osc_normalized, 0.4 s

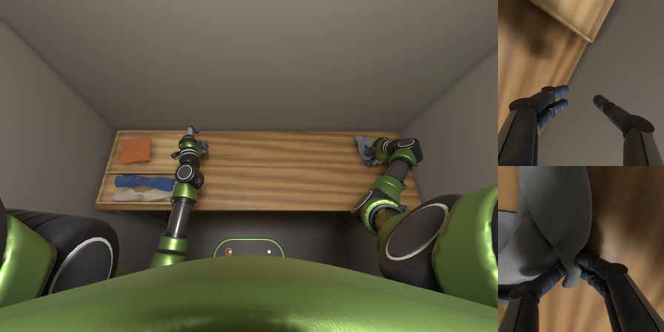R 522 -554 17, 1 0 -100, -98 -21 -1, 4, tips 0 -23 144, 12 -1 145, -12 -2 145. L 555 202 161, 74 -8 -67, 64 38 66, 35, tips 0 27 145, 12 -26 146, -12 -26 146. Base. Head 0 66. Camera 92 -1 918, 41 0 -91, 0 -100 0

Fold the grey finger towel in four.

[0.002, -0.006, 0.099, 0.000, 0.000, 0.000, 1.00, 0.000, 0.000, 0.000, 0.000, 0.000, 0.000, 0.000, 0.000, 0.000, 0.001, -0.002, 0.000, 0.000, 0.000, 0.000, 0.44, 0.000, 0.000, 0.000, 0.000, 0.000, 0.000, 0.000, 0.000, 0.000, 0.000, 0.000, 0.000, 0.000, 0.000]
